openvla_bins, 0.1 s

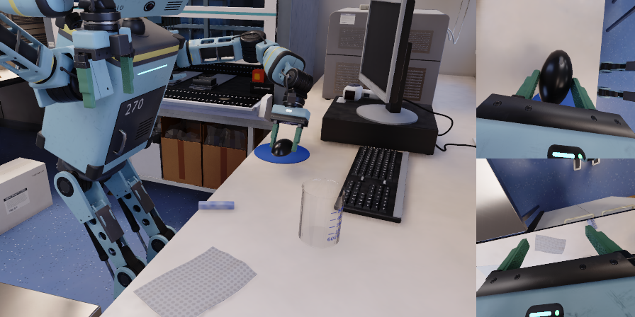R -250 -126 782, -1 92 39, 35 -36 86, 110. L 140 -39 1238, -23 97 -7, -89 -18 41, 60. Camera 514, 1 -92 -39

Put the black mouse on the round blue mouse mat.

128 128 128 128 128 128 255 130 121 145 128 128 128 117
